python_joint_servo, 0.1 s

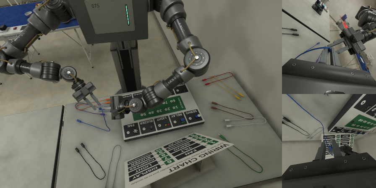R joints 63 51 -94 133 -24 -46 88, 460 -128 175, 55 53 -65, -70 72 0, 22. L joints 74 19 -109 87 -3 26 -82, 486 -97 189, -18 -94 -30, -85 -1 53, 10. Torso joints 798. Base. Camera 862 130 831, -57 -2 -82, 5 100 -6
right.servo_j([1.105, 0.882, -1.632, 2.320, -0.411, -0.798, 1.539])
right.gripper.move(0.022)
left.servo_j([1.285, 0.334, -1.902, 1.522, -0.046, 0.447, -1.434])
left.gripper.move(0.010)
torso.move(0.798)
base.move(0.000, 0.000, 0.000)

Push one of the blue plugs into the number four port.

right.servo_j([1.241, 0.909, -1.673, 2.337, -0.614, -0.697, 1.719])
left.gripper.move(0.000)
